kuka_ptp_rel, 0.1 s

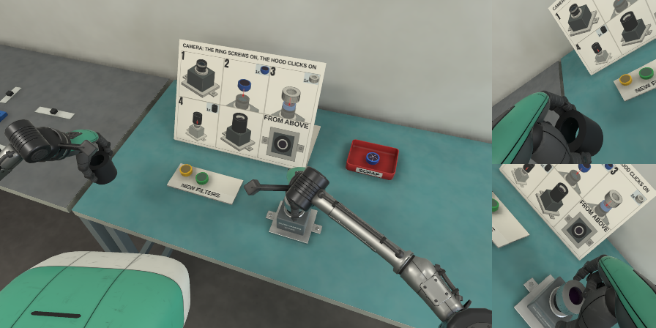R joints -2 107 35 125 81 -67 53, 528 -284 898, 0 0 -100, 100 -7 0, 44, tips 15 6 124, 15 86 126, 7 44 74, -10 40 66, -21 39 59. L joints 121 54 -74 105 78 -85 41, 594 179 972, 0 0 -100, -99 17 0, 49, tips 16 -13 124, 24 -78 125, 7 -76 125, -10 -43 56, -22 -42 51. Torso joints 97. Camera 30 -218 1636, 64 5 -77, 1 -100 -6

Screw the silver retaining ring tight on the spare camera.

R: PTP_REL {A1 -0.55, A2 -0.91, A3 0.38, A4 -2.07, A5 5.45, A6 2.00, A7 -12.13}
R: GRIP(43.9)
L: GRIP(34.4)
